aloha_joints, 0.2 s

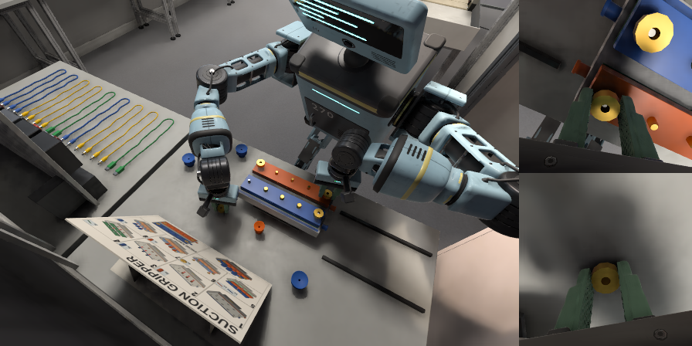R joints 121 16 -100 71 93 -82 21, 604 -94 16, 2 -2 -100, 54 -84 2, 25. L joints 139 42 -100 127 -75 84 -69, 385 149 114, -1 -1 -100, 47 -88 0, 27. Torso joints 380. Base. Camera 807 221 729, -45 -36 -82, -66 75 3
[2.419, 0.728, -1.740, 2.214, -1.315, 1.466, -1.204, 0.24, 2.108, 0.288, -1.742, 1.234, 1.631, -1.432, 0.369, 0.23, 0.380, 0.000, 0.000, 0.000]

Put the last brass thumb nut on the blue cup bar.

[2.417, 0.728, -1.742, 2.213, -1.317, 1.464, -1.204, 0.15, 2.114, 0.288, -1.738, 1.235, 1.635, -1.440, 0.369, 0.15, 0.379, 0.000, 0.000, 0.000]
